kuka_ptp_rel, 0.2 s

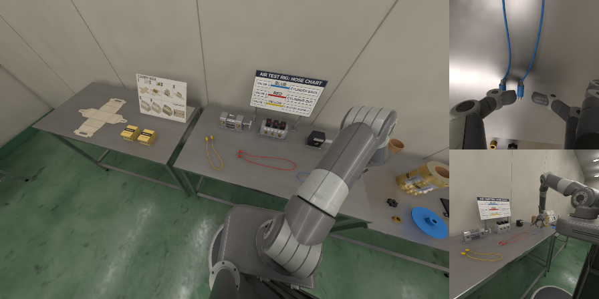R joints 25 61 -29 86 26 50 -84, 494 -432 33, 0 0 -100, 100 1 0, 26, tips 0 -26 158, 30 123 159, 0 24 160, -30 123 159. Torso joints 882. Base. Camera 10 170 889, 55 11 -83, 19 -98 0

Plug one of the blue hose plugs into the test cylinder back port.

PTP_REL {A1 0.43, A2 1.15, A3 0.69, A4 -0.27, A5 0.77, A6 -1.23, A7 0.05}
GRIP(25.4)
